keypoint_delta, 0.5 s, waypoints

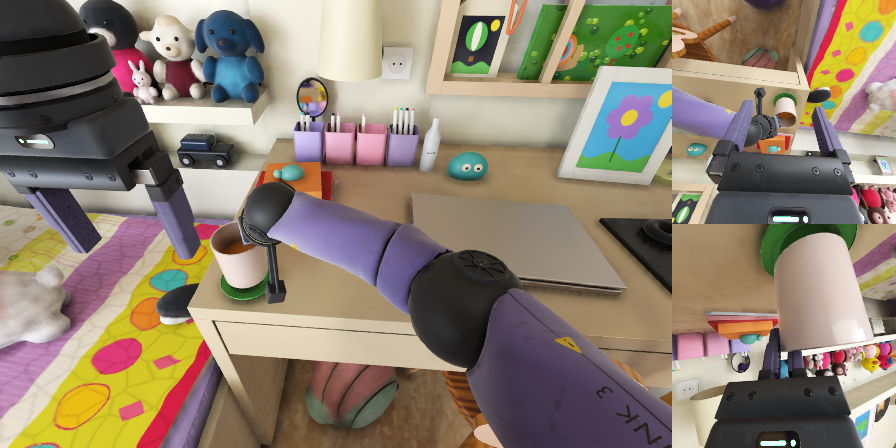R -129 344 379, -32 74 59, -90 -5 -43, 7. L -146 147 159, 0 100 0, -100 0 8, 68. Camera 445, 0 65 76, 100 0 0

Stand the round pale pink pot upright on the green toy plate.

R501513501492500497505501503 L500500500500500500500500500
